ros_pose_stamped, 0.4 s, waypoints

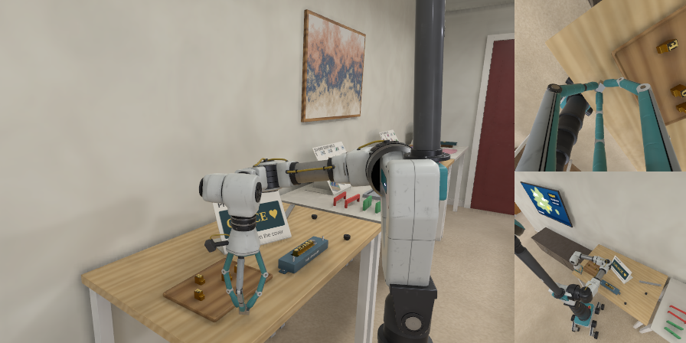R 388 63 49, 1 1 -100, 15 -99 -1, 14, tips 0 -11 198, 14 6 199, -13 5 199. Base. Camera 160 769 544, 26 -94 -21, -96 -26 0
pose: {position: {x: 0.3875, y: 0.0625, z: 0.0493}, orientation: {x: -0.997, y: -0.074, z: -0.004, w: 0.003}}
gripper: {position: 0.0143}
thumb: {thumb_x: 0.0000, thumb_y: -0.0111, thumb_z: 0.1981}
index: {index_x: 0.0145, index_y: 0.0059, index_z: 0.1994}
middle: {middle_x: -0.0129, middle_y: 0.0052, middle_z: 0.1992}
base: {forward: 0.0000, left: 0.0000, turn_left: 0.000}

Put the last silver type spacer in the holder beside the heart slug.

pose: {position: {x: 0.3685, y: -0.0297, z: 0.0970}, orientation: {x: -0.993, y: -0.002, z: -0.104, w: 0.052}}
gripper: {position: 0.0001}
thumb: {thumb_x: 0.0000, thumb_y: -0.0086, thumb_z: 0.1974}
index: {index_x: 0.0037, index_y: 0.0021, index_z: 0.1963}
middle: {middle_x: -0.0029, middle_y: 0.0023, middle_z: 0.1955}
base: {forward: -0.0001, left: 0.0000, turn_left: 0.000}
